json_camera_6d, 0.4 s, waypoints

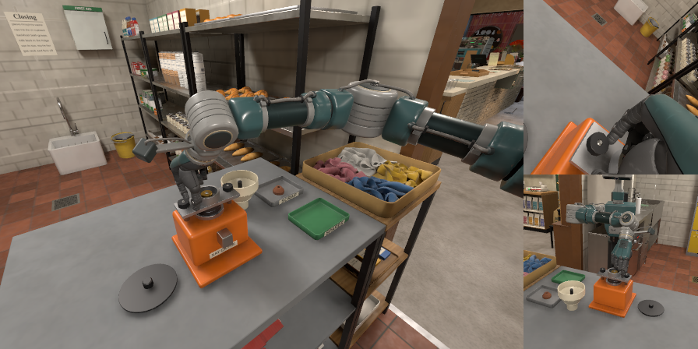R -158 56 523, 1 88 48, -66 -35 66, 18, tips 16 24 125, 15 71 126, 6 44 74, -10 41 66, -21 39 60. Base. Camera 467, -1 -88 -48
{"arm": {"position": [-0.158, 0.056, 0.523], "rotation": [-0.749, 0.321, -0.579, -0.662, -0.353, 0.661], "gripper": 0.018, "thumb": [0.016, 0.024, 0.125], "index": [0.015, 0.071, 0.126], "middle": [0.006, 0.044, 0.074], "ring": [-0.010, 0.041, 0.066], "little": [-0.021, 0.039, 0.060]}, "base": [0.000, 0.000, 0.000]}

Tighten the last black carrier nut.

{"arm": {"position": [-0.172, 0.057, 0.525], "rotation": [-0.592, 0.392, -0.704, -0.806, -0.272, 0.525], "gripper": 0.018, "thumb": [0.016, 0.024, 0.125], "index": [0.015, 0.069, 0.125], "middle": [0.006, 0.044, 0.073], "ring": [-0.010, 0.041, 0.065], "little": [-0.021, 0.039, 0.060]}, "base": [0.000, 0.000, 0.002]}
